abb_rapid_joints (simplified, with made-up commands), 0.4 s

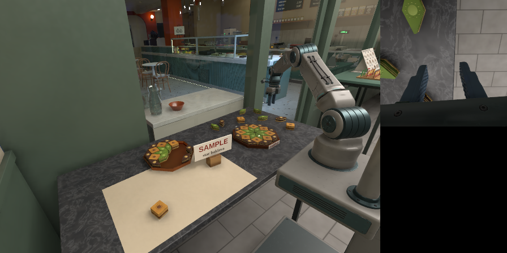R joints 34 52 -9 66 7 62 -44, 567 -405 948, -1 -1 -100, 3 -100 1, 44. Torso joints 545. Base. Camera -89 812 1415, 72 -53 -44, -61 -79 -6
MoveAbsJ [34.0,52.0,-8.6,66.1,7.1,62.4,-44.5], v10, fine, tool0;
g_MoveTo 43.7;
Set_torso [545.3];
Set_base [0.0,0.0,0.0];

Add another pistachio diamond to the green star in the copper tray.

MoveAbsJ [30.7,58.9,-4.8,55.7,4.4,65.6,-52.1], v200, fine, tool0;
